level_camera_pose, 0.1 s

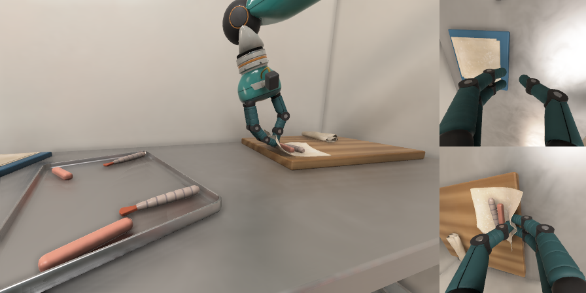R 117 61 380, 32 94 5, -93 33 -14, 0, tips 0 -5 147, 12 5 148, -12 6 147. L -423 25 203, -6 98 20, 29 21 -93, 21, tips 0 20 145, 12 -19 147, -12 -18 147. Base. Head -18 12. Camera 960, 0 21 98, 100 0 0
R529515345532594505407533486000t500500500i500500500m500500500 L394506301494598520529521407021t500500500i500500500m500500500 B500500500 E500500

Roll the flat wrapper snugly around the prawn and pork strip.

R531514345525597504404525485000t500509496i500491497m500495498
